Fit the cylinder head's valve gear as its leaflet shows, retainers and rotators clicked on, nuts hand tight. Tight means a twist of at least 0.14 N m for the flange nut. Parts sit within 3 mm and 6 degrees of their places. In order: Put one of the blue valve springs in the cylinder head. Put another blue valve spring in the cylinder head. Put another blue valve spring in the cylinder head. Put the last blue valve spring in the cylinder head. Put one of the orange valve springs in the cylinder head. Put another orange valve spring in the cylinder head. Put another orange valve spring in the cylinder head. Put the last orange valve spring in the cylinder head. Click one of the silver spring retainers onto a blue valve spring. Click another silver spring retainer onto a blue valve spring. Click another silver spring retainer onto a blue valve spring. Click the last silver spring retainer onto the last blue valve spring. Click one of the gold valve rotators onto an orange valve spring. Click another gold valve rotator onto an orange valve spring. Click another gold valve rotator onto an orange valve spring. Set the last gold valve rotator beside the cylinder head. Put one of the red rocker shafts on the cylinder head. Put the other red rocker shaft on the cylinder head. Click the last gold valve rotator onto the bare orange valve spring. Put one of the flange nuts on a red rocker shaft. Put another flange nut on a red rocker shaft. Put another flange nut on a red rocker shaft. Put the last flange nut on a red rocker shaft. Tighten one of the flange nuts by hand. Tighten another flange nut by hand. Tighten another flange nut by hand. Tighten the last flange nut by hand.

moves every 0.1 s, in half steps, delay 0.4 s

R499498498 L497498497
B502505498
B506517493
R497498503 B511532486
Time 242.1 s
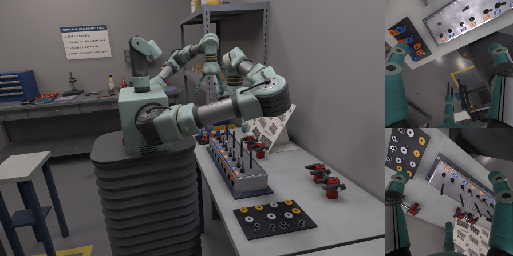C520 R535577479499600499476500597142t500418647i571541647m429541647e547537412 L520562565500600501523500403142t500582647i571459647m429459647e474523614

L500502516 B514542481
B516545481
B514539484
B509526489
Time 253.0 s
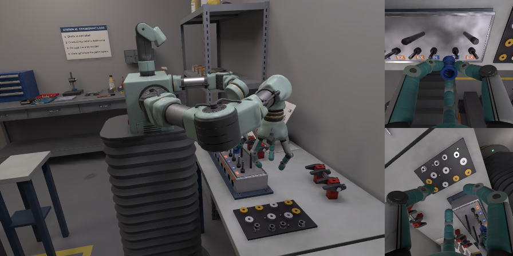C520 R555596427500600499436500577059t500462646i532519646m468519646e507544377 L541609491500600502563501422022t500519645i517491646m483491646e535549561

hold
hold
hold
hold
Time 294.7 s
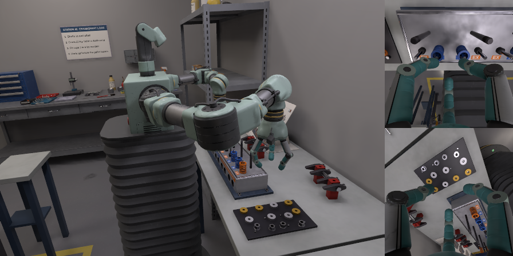C520 R555596428500600499436500577059t500462646i532519646m468519646e506544377 L528610559500600500563500422041t500528646i525486647m475486647e506549630

L464536622
L462546616
L460552612
L460560604
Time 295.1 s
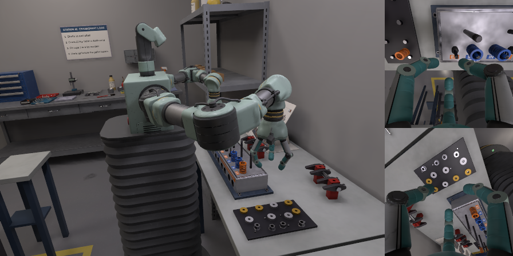C520 R555596428500600499436500577059t500462646i532519646m468519646e506544377 L523612582500600500563500422041t500528646i525486647m475486647e485549645

L463564599
L469558581
L478544561
L487524534502500499500
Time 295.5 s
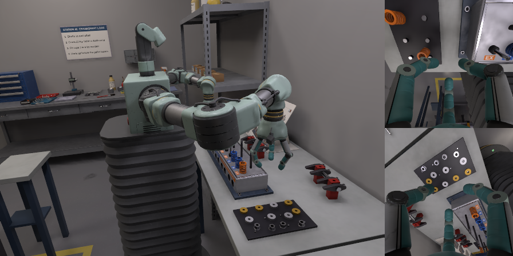C520 R555596428500600499436501577059t500462646i532519646m468519646e506544377 L516621603500600500563500422041t500528646i525486647m475486647e464552653

hold
hold
hold
hold
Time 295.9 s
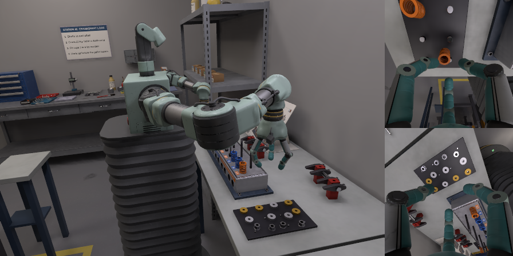C520 R555596428500600499436501577059t500462646i532519646m468519646e506544377 L511631617500600500563500422041t500528646i525486647m475486647e453554654

hold
hold
L500498497
hold
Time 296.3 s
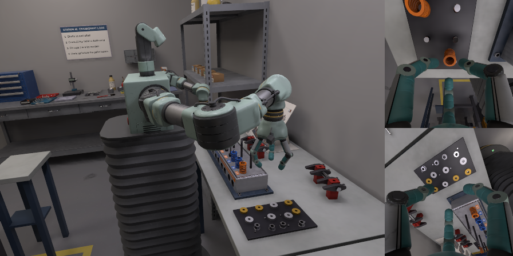C520 R555596428500600499436501577059t500462646i532519646m468519646e507544377 L511632618500600501563500423041t500528646i525486647m475486647e453554655

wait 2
L497518500i499501500m501501500
L496538498
L497556497
L500556497t500497500i496502500m504502500
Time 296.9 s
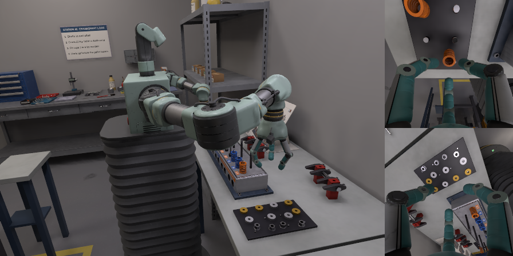C520 R555596428500600499436501577059t500462646i532519646m468519646e506544377 L511632617500600501563500423041t500528646i525486647m475486647e453554654

L500540497t500490500i495502500m505503500
L497520500t500496500i495502500m505503500
Lt500496500i495503500m505503500
L497498500i499501499m502501499
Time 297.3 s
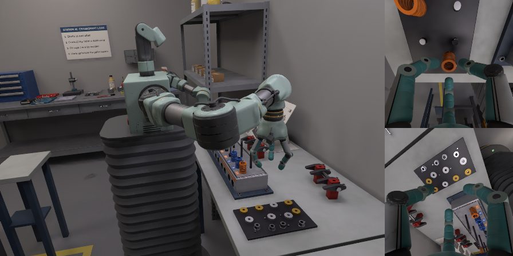C520 R555596428500600499436501577059t500462646i532519646m468519646e506544377 L511640617500600501563501422038t500527646i523487647m477487647e456557654

Lt500493498i493504496m508504496
Lt500489495i486508492m514508492
Lt500488495i485508493m515508493
L500494500t500489495i485508493m515509492
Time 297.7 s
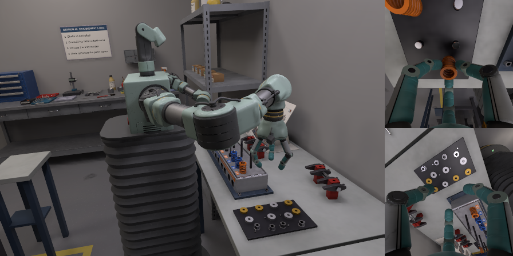C520 R555596428500600499436501577059t500462646i532519646m468519646e506544377 L511643617500600501563501423027t500521647i519489647m481490647e456558654

L500476500t500488494i485508492m516509491
L499452498m517509491
L497418497i485508492
L498396488t500488494i484509491m517510490
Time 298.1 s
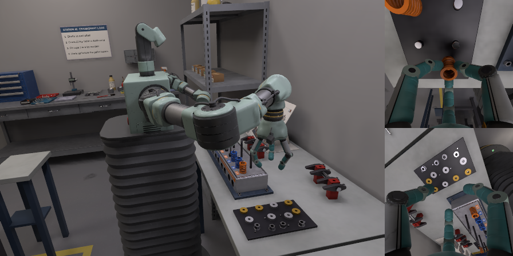C520 R555596428500600499436501577059t500462646i532519646m468519646e506544377 L511643617500600501563500423023t500519646i517490645m483490646e456558654

L510396463t500487494i483509491m518511490e524470498
L521412432t500485493i481510489m520512488e563470491
L534430406t500484492i479511488m522513487e595474480
L539440394e613482473
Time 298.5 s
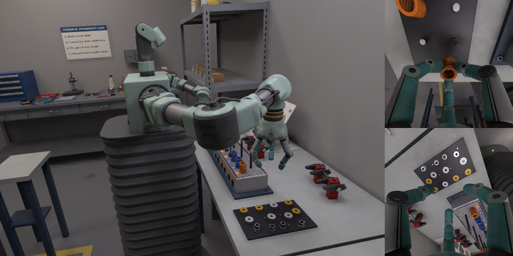C520 R555596428500600499436501577059t500462646i532519646m468519646e506544377 L511631617501600501563500423023t500519645i517490645m483490646e454555654

L541446387e623484462
L538450387i480511489m522512487
L534456385
L531464385
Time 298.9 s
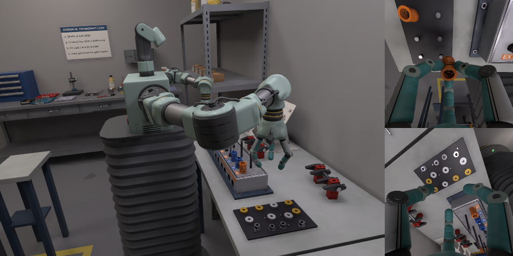C520 R555596428500600499436501577059t500462646i532519646m468519646e507544377 L517617602500600501563500423022t500518645i517490645m483490646e467550652

L526476382
L523486379
L521494375
L519496374
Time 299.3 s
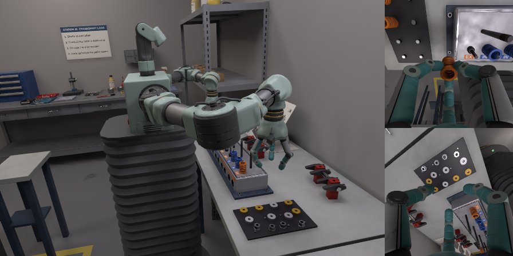C520 R555596428500600499436501577059t500462646i532519646m468519646e506543377 L524610582500600501563501423022t500518645i517490645m483490646e489547643

L518496375i480510489
L518496375
L516498377
L518498378
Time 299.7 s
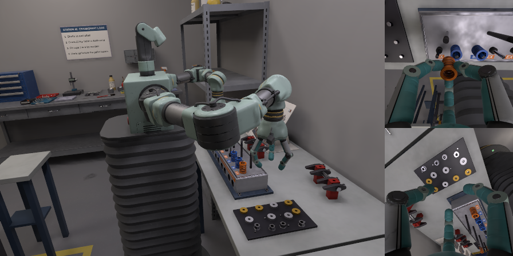C520 R555596428500600499436501577059t500462646i532519646m468519646e506543377 L528608560500600501563501423022t500518645i517490645m483490646e509547627

L520498381
L523496387
L519498408
L517500433
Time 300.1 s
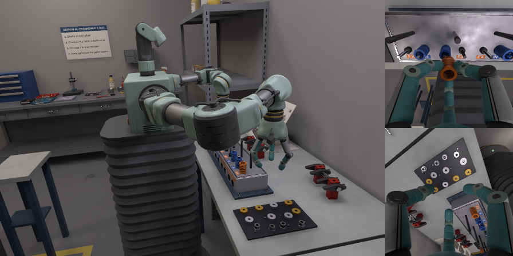C520 R555596428500600499436500577059t500462646i532519646m468519646e506543377 L532608537500600501563501423022t500518645i517490645m483490646e524548606

L510500465
L503498487
hold
hold
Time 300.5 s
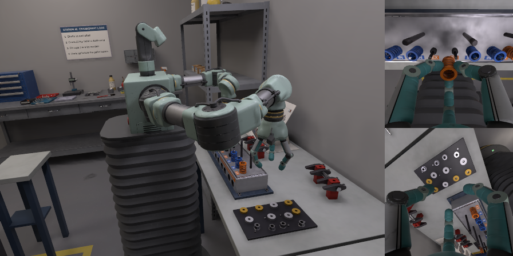C520 R555596427500600499436500577059t500462646i532519646m468519646e506543377 L536608519500600501563501423022t500518645i517490645m483490646e531548589

hold
hold
Li480509489m522511487
L497498503
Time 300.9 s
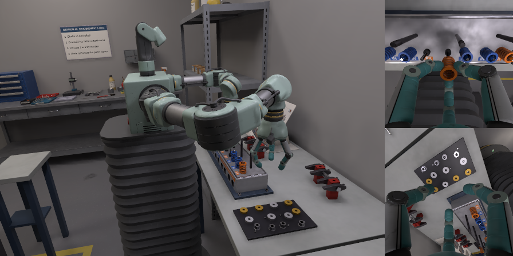C520 R555596428500600499436501577059t500462646i532519646m468519646e506543377 L537608517500600501563501423022t500518645i517490645m483490646e532549587

hold
hold
L497518503
L498540501
L501564502
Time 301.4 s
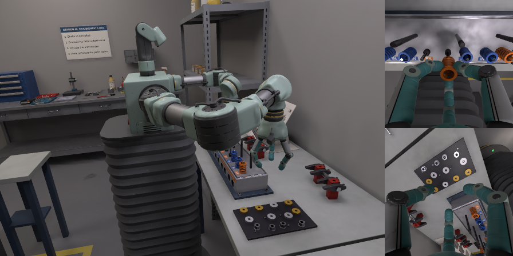C520 R555596428500600499436500577059t500462646i532519646m468519646e506543377 L537608517500600501563501423022t500518645i517490645m483490646e532549587

L501572502
L500564503
L497548503t500488495i485507493m517509492
L497526503t500496498i495502498m506503497
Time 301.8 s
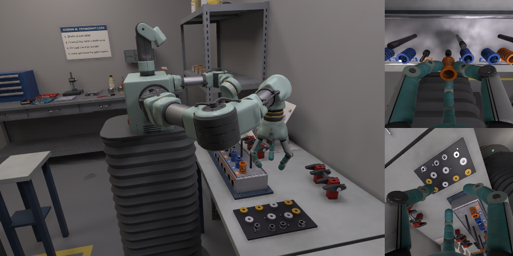C520 R555596428500600499436500577059t500462646i532519646m468519646e506543377 L537613517500600501563501423022t500518645i517490645m483490646e532553587

L496512501t500501500i501500500m499500500
Lt500502500i502499500m499499500
Lt500503500i502499500m498499500
L498498501t500504500i503498500m497498500
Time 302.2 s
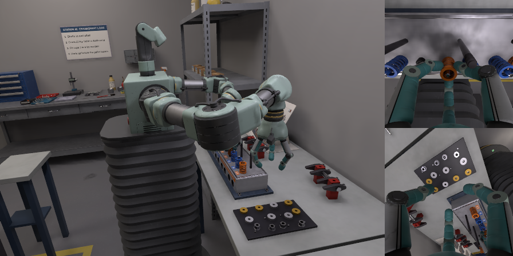C520 R555596428500600499436500577059t500462646i532519646m468519646e506543377 L537624517500600501563501422023t500518645i517489646m482490646e531559587

Lt500506500i505498500m495497500
Lt500506500m496498500
Lt500504501i503499501
L496480501t500502501
